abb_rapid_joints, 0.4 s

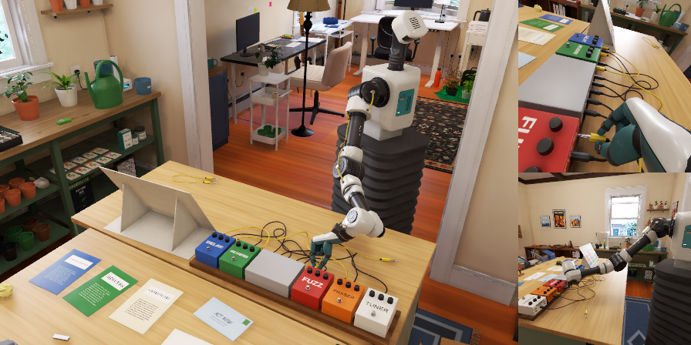R joints 30 34 50 -7 -101 148, 372 -649 48, 17 -34 -92, -95 -29 -7, 1, tips 14 34 124, 19 55 126, 6 45 62, -10 42 56, -22 42 51. Torso joints 430. Base. Camera 1299 -1405 1051, -76 43 -48, 49 87 0
MoveAbsJ [30.0,34.0,50.5,-6.7,-100.8,148.2], vmax, fine, tool0;
g_MoveTo 1.3;
Set_thumb [14.2,33.7,124.3];
Set_index [18.5,55.4,125.9];
Set_middle [6.4,44.6,62.5];
Set_ring [-10.5,42.4,56.0];
Set_little [-21.8,41.6,51.1];
Set_torso [430.0];
Set_base [0.0,0.0,0.0];

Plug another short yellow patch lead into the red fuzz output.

MoveAbsJ [32.2,33.8,46.8,-7.7,-98.9,147.6], vmax, fine, tool0;
g_MoveTo 0.0;
Set_thumb [17.7,54.2,117.3];
Set_index [19.4,35.4,116.9];
Set_middle [6.4,44.7,63.3];
Set_ring [-10.2,42.4,56.2];
Set_little [-21.2,41.0,51.3];
Set_base [0.1,0.1,0.0];
